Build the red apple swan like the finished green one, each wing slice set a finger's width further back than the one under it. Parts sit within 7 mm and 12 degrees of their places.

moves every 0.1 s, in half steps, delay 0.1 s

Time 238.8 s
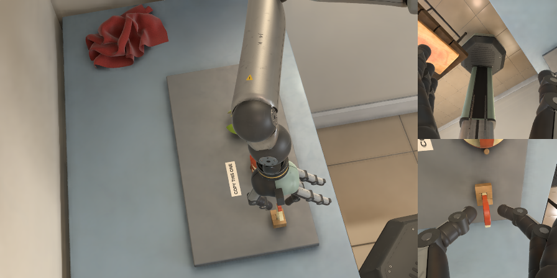C557 R514801401508600502598492516025t500477644i523595635m500520646r477595635e514709468 L578724318500600500417500556126t500576645i523426647m500426647r477426647e651638307

hold
hold
R503502500t500501500i500507494m500499500r500507494e497494497
R503506500t500504500m500496500
R503508500r500507494
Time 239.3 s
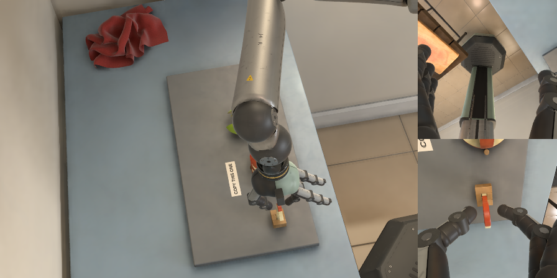C557 R514802401508600502598492516025t500478644i523597634m500520646r477597634e514708468 L578723318500600500417500556126t500576645i523426647m500426647r477426647e651638307

R504510499498500501500t500504500m500496500
R504510499t500501500e497498497
R503508500t500504499i500499500m500493498r500500499
R503504500t500501500i500502498m500499500r500502498
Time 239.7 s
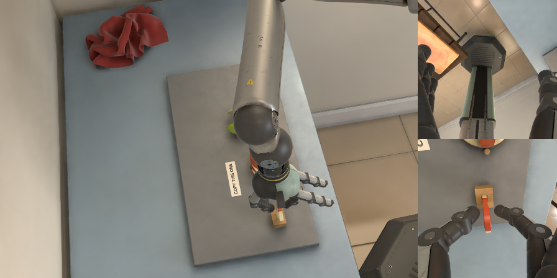C557 R514804401508600501598492516017t500481644i523600631m500516646r477601631e514708468 L578724318500600500417500556126t500576645i523426647m500426647r477426647e651638307

R504504502t500502500i500502498m500497499r500502498
Rt500499501i500505496m500503501
Rt500501500m500499500
Rt500500501m500502501
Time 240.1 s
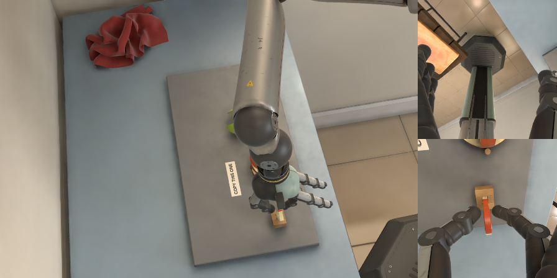C557 R514805401507600501598492516014t500482645i523600632m500514646r477599632e513708468 L578723318500600500417500556126t500576645i523426647m500426647r477426647e651638307

Rr500504496
Rt500501501m500500501r500503497
Rt500504500m500496500
R503498500t500506500
Rt500506500m500495500
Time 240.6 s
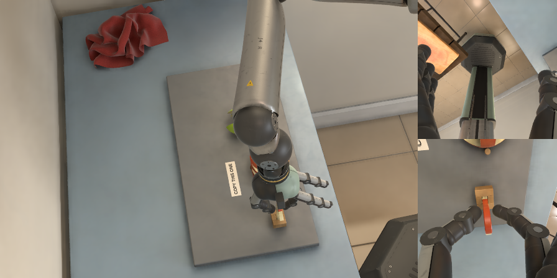C557 R514805401507600501598492516011t500484645i523603629m500513647r477599633e513708468 L578724318500600500417500556126t500576645i523426647m500426647r477426647e651638307

Rt500506500m500495500
Rt500501500m500499500
Rt500503498i500499501m500495497r500503497
Rt500504497i500496504m500492496r500499500
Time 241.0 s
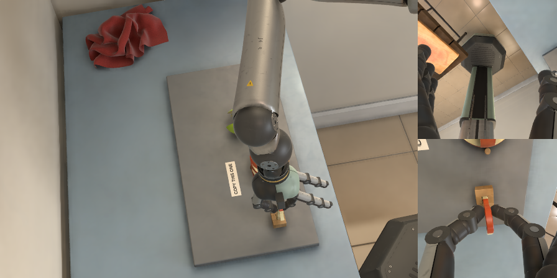C557 R514805401507600501598492516005t500488646i523603629m500511647r477599633e513708468 L578724318500600500417500556126t500576645i523426647m500426647r477426647e651638307

Rt500506497i500494505m500491496r500497502
Rt500506498i500493506m500492497r500497502
Ri500494505r500499501
Ri500494504r500501499
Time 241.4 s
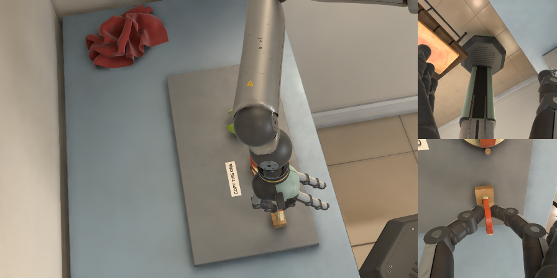C557 R514805401507600501598492516004t500489645i523597634m500510646r477591638e513708468 L578724318500600500417500556126t500576645i523426647m500426647r477426647e651638307

hold
hold
R503494500i500496503r500498501
R501492502i500494503r500496503
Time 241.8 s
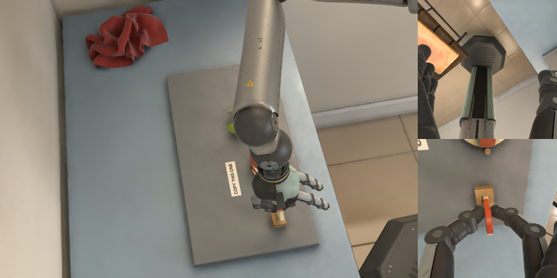C557 R514805401508600501598492516004t500489645i523591638m500510646r477593637e513708468 L578724318500600500417500556126t500576645i523426647m500426647r477426647e651638307

R500486500
R503482500i500498501r500496502
R503480500i500498501r500499500
R502478499
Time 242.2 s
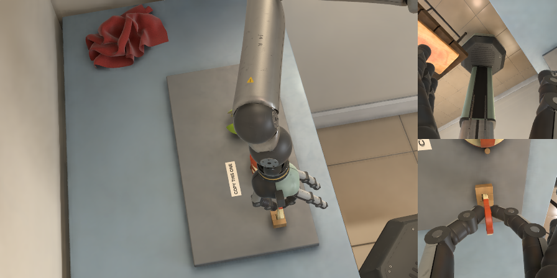C557 R514803401508600501598492516004t500489645i523586641m500510646r477589640e513707468 L578724318500600500417500556126t500576645i523426647m500426647r477426647e651638307

R502480499r500497501
R503482500
hold
hold
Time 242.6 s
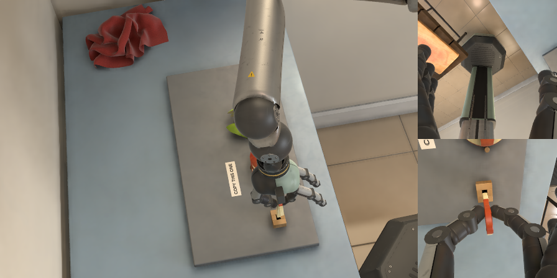C557 R514799400507600501598493516004t500489645i523584642m500510646r477585641e513705468 L578724318500600500417500556126t500576645i523426647m500426647r477426647e651638307

hold
R502488509
R502478517
R501474528
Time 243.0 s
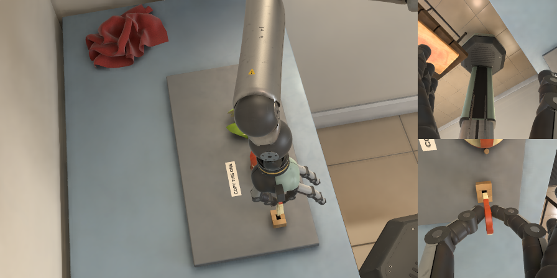C557 R513797401507600501598492516004t500489645i523584642m500510646r477585641e513704469 L578724318500600500417500556126t500576645i523426647m500426647r477426647e651638307

R500474537
R500476543499498498500
R500480545
R499488548
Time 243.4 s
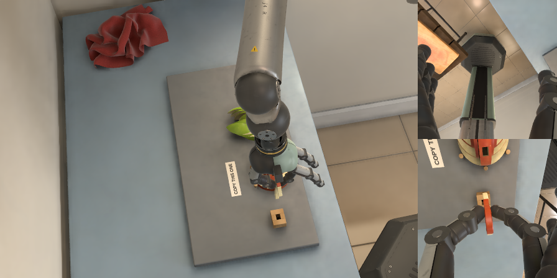C557 R513792410508600501598492517004t500489645i523584642m500510646r477585641e514694475 L578723318500600500417500556126t500576645i523426647m500426647r477426647e651638307

R499494551500498500500
R499498551
R499500548
R499504535
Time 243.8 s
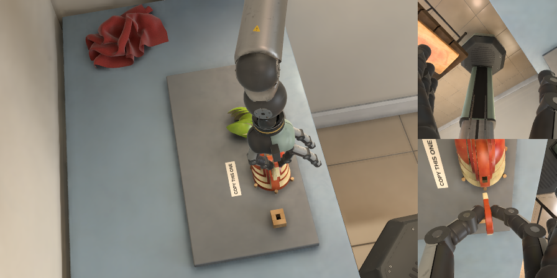C557 R512792419508600501598492518004t500489645i523584642m500510646r477585641e517681480 L578724318500600500417500556126t500576645i523426647m500426647r477426647e651638307

R501504523
R502506514
R501504507
R503502503
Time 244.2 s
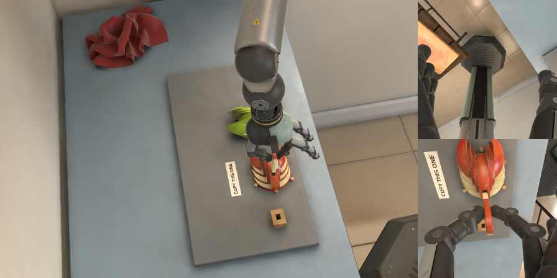C557 R512793425508600501598492518004t500489645i523584642m500510646r477585641e519676482 L578724318500600500417500556126t500576645i523426647m500426647r477426647e651638307

hold
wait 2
R503500500
R504502499
R506504498501502502500
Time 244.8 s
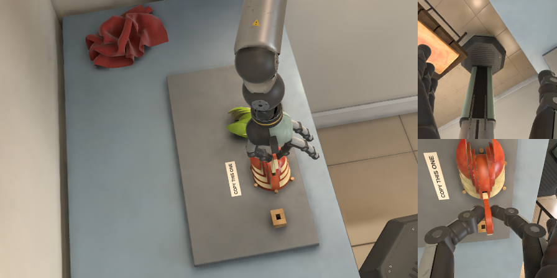C557 R512794425508600501598492518004t500489645i523584642m500510646r477585641e519676482 L578724318500600500417500556126t500576645i523426647m500426647r477426647e651638307

R504506499
R503506500
R501504502
R503504503
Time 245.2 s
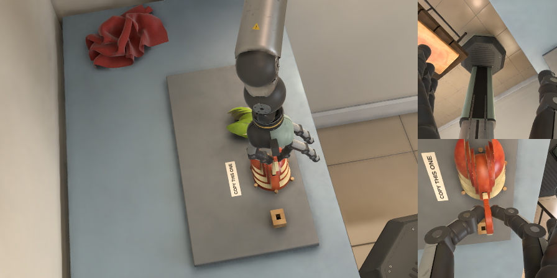C557 R512795424508600501598492517004t500489645i523584642m500510646r477585641e518678481 L578724318500600500417500556126t500576645i523426647m500426647r477426647e651638307

R503506503
R504506502
R503506500
R503506500
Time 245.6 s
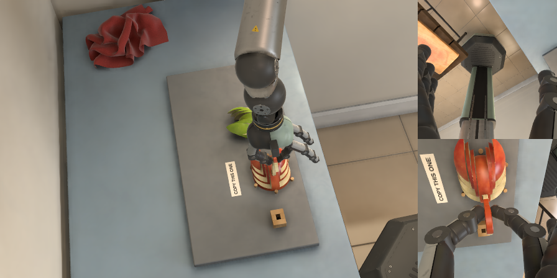C557 R512797425508600501598492517004t500489645i523584642m500510646r477585641e518679481 L578724318500600500417500556126t500576645i523426647m500426647r477426647e651638307

R503506500
R504506502
R504506502
R501504502
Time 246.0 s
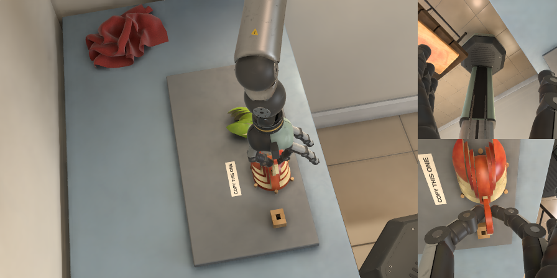C557 R512799425508600501598492517004t500489645i523584642m500510646r477585641e518680481 L578724318500600500417500556126t500576645i523426647m500426647r477426647e651638307

R501502502
R503502500
hold
R503500500
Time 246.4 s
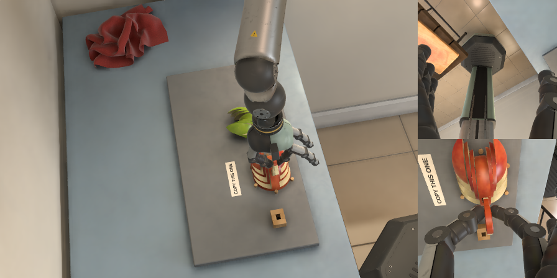C557 R512800425508600501598492517004t500489645i523584642m500510646r477585641e518681480 L578724318500600500417500556126t500576645i523426647m500426647r477426647e651638307

R501500502
R503502500
hold
hold
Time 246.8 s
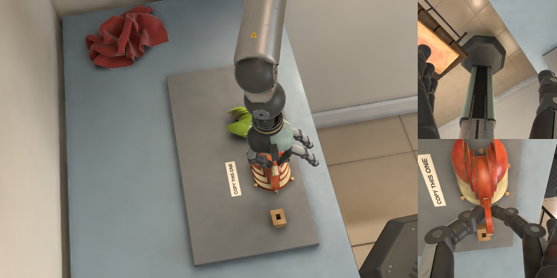C557 R512800425508600501598492517004t500489645i523584642m500510646r477585641e517682480 L578724318500600500417500556126t500576645i523426647m500426647r477426647e651638307

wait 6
Rt500502499m500496499
Rt500501500m500499500
Rt500499500m500501500
Rt500499500
Rt500498500m500501500
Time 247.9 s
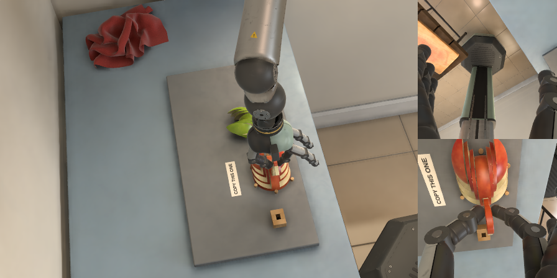C557 R512800425508600501598492517005t500488645i523584642m500511647r477585641e517682480 L578724318500600500417500556126t500576645i523426647m500426647r477426647e651638307

hold
Rt500494500i500501499m500505500r500501499
Rt500491500i500509494m500508500r500509495
Rt500489500i500512492m500511500r500511493
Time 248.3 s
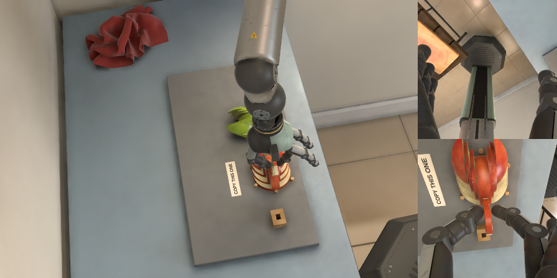C557 R512801425508600501598492517011t500485645i523585642m500514647r477585641e517682480 L578724318500600500417500556126t500576645i523426647m500426647r477426647e651638307

Rt500488500i500511493m500512500r500511493
Rt500487500i500508495m500513500r500510493
Rt500487500i500506496m500513500
Rt500487500i500506496m500513500r500505496
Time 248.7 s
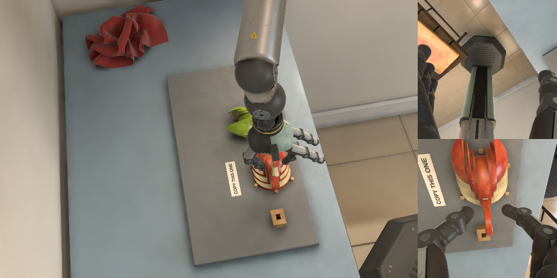C557 R512801425508600501598492517038t500472645i523598633m500528647r477599632e517682480 L578724318500600500417500556126t500576645i523426647m500426647r477426647e651638307

Rt500487500m500512500r500502498
Rt500487500i500502498m500512500
Rt500487500i500501499m500512500r500502498
Rt500487500i500502498m500512500r500504497
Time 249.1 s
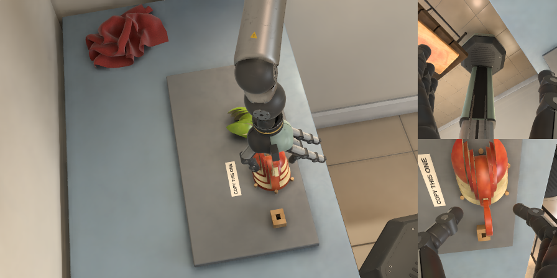C557 R512801425508600501598492517066t500458646i523601631m500542647r477600632e517682480 L578724318500600500417500556126t500576645i523426647m500426647r477426647e651638307

Rt500487500i500503497m500512500
Rt500487500m500512500r500502498
Rt500487499m500512499
Rt500486499m500512499
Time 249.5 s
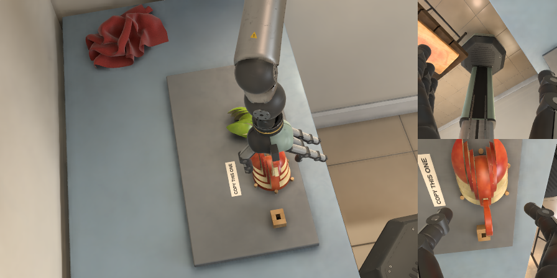C557 R512801425508600501598492517094t500444646i523600631m500556647r477603629e517682480 L578724318500600500417500556126t500576645i523426647m500426647r477426647e651638307

Rt500487499m500512499
Rt500490500m500512500
Rt500493501m500509500
Rt500495501
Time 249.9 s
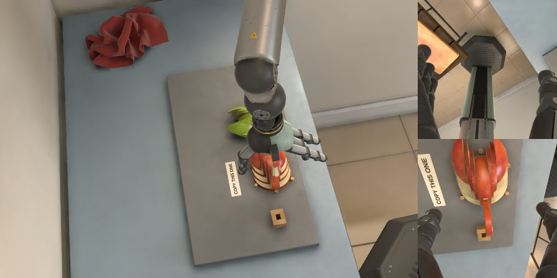C557 R512801425508600501598492517123t500430645i523600631m500571646r477603629e517682480 L578724318500600500417500556126t500576645i523426647m500426647r477426647e651638307

Rt500495500
hold
hold
hold
hold
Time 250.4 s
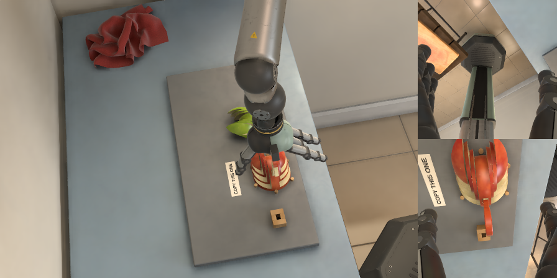C557 R512801425508600501598492517126t500425645i523600631m500574646r477603629e517682480 L578724318500600500417500556126t500576645i523426647m500426647r477426647e651638307

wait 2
R503494503
R503488503
R501480502
R501474502
R502468506
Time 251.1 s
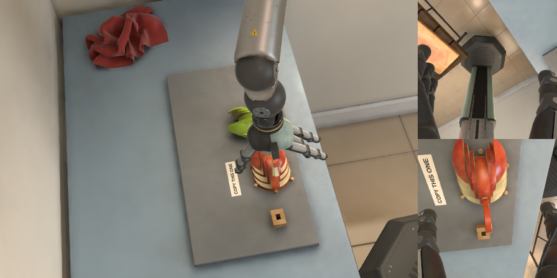C557 R512798425507600501598492517126t500424645i523600631m500574646r477603629e518680481 L578724318500600500417500556126t500576645i523426647m500426647r477426647e651638307

R504464507
R501460510
R501460510
R499460514
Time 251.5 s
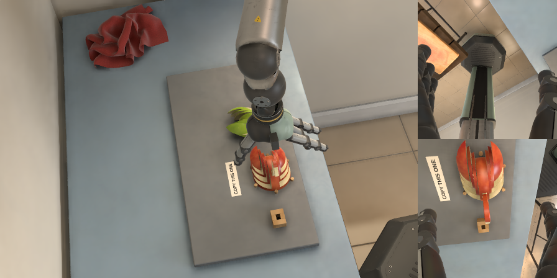C557 R512791426507600501598492517126t500424645i523600631m500574646r477603629e520673482 L578724318500600500417500556126t500576645i523426647m500426647r477426647e651638307

R499460517
R500464518
R500468518
R500474516
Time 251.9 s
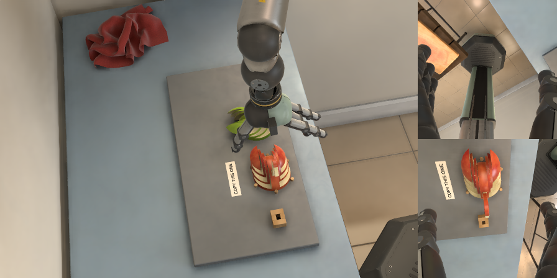C557 R511784429507600501598493517126t500424645i523600631m500574646r477603629e523665484 L578724318500600500417500556126t500576645i523426647m500426647r477426647e651638307

R501482513
R501488507
hold
hold
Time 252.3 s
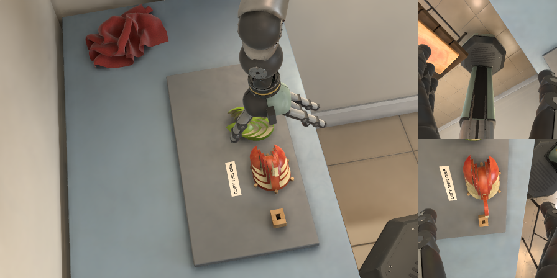C557 R511779432508600501598492517126t500424645i523600631m500574646r477603629e526660485 L578723318500600500417500556126t500576645i523426647m500426647r477426647e651638307

hold
hold
hold
hold
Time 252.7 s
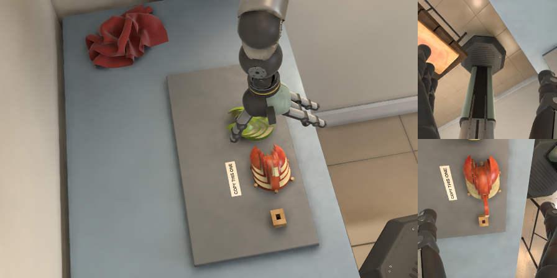C557 R511779432508600501598492517126t500424645i523600631m500574646r477603629e526660485 L578724318500600500417500556126t500576645i523426647m500426647r477426647e651638307

hold
hold
hold
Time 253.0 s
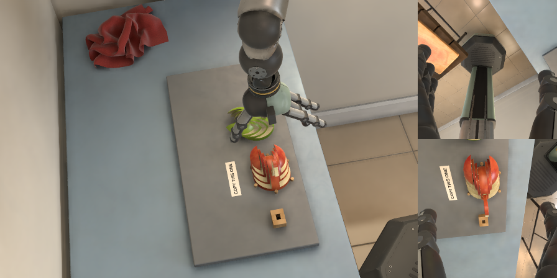C557 R511779432508600501598492517126t500424645i523600631m500574646r477603629e526660485 L578724318500600500417500556126t500576645i523426647m500426647r477426647e651638307

hold
hold
hold
hold
hold
Ri500503497
done
